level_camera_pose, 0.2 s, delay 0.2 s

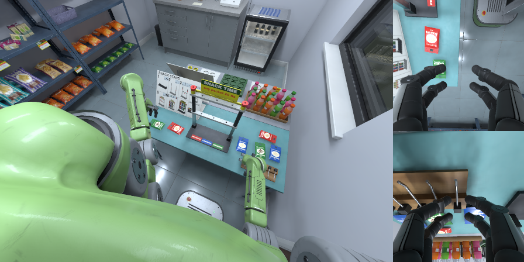R 345 865 293, 21 88 42, -90 0 44, 23, tips 18 -20 146, 18 19 146, -18 19 146, -18 -19 147. L -275 625 458, 0 100 0, -40 0 -92, 45, tips 18 31 146, 18 -30 146, -18 -30 146, -18 30 146. Base. Camera 913, 0 86 51, 100 0 0
R586716323521588542410500544023t500500500i500500500m500500500r500500500 L431656365500600500460500408045t500500500i500500500m500500500r500500500 B500500500

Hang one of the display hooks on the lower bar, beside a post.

R587719323520588542410500543022i500499500r500501500 L431656364500600500460500408045r500499500
